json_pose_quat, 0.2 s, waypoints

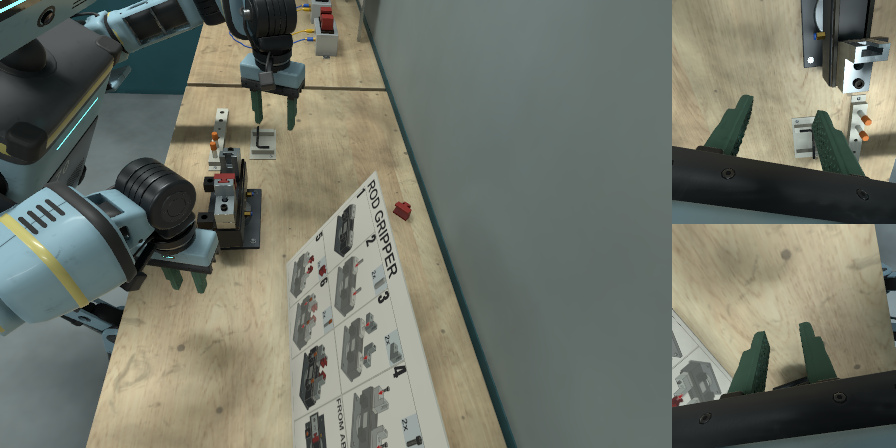R 440 -280 126, 0 0 -100, -100 9 0, 30. L 539 63 218, 0 0 -100, -98 20 0, 58. Base. Camera 644 -619 694, 5 65 -75, 100 3 9
{"right": {"position": [0.440, -0.280, 0.126], "rotation": [0.001, 0.676, -0.737, -0.002], "gripper": 0.030}, "left": {"position": [0.539, 0.063, 0.218], "rotation": [0.000, -0.632, 0.775, -0.001], "gripper": 0.058}, "base": [0.000, 0.000, 0.000]}

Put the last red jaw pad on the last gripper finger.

{"left": {"position": [0.576, 0.113, 0.213], "rotation": [0.000, -0.579, 0.815, 0.000]}}
